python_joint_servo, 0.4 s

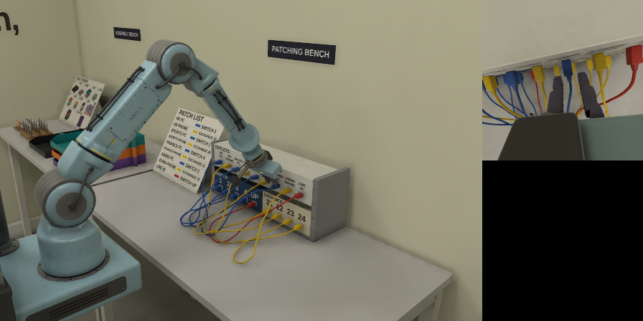R joints 8 39 3 104 10 4 -17, 679 -52 921, 56 -1 -83, -1 -100 1, 22. Torso joints 513. Base. Camera -250 -969 1446, 62 71 -33, 75 -66 0
arm.servo_j([0.133, 0.684, 0.053, 1.807, 0.183, 0.068, -0.305])
arm.gripper.move(0.022)
torso.move(0.513)
base.move(0.000, 0.000, 0.000)

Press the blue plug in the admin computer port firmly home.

arm.servo_j([0.142, 0.490, 0.053, 1.960, 0.168, 0.118, -0.312])
